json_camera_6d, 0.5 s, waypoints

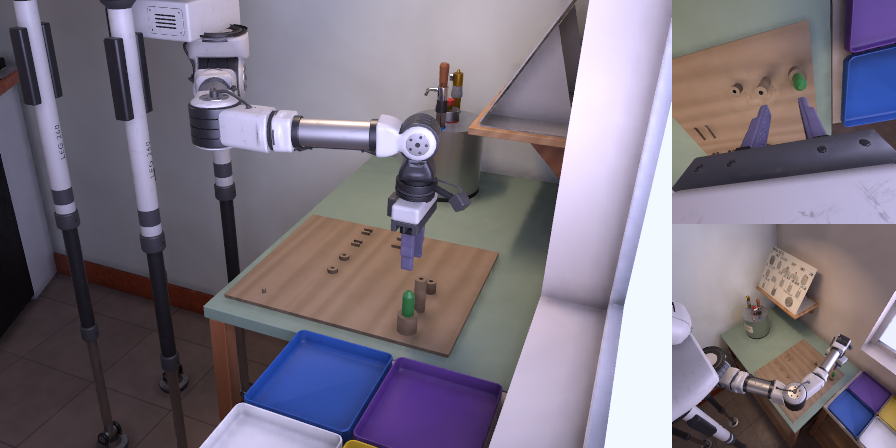R 135 58 1195, 0 89 46, -41 42 -81, 40. Base. Camera 741, 0 -89 -46
{"arm": {"position": [0.135, 0.058, 1.195], "rotation": [0.910, 0.195, -0.366, -0.415, 0.419, -0.808], "gripper": 0.040}, "base": [0.000, 0.000, 0.000]}

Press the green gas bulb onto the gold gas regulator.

{"arm": {"position": [0.129, 0.088, 1.179], "rotation": [0.910, 0.187, -0.371, -0.415, 0.416, -0.809], "gripper": 0.040}, "base": [0.000, 0.000, 0.000]}
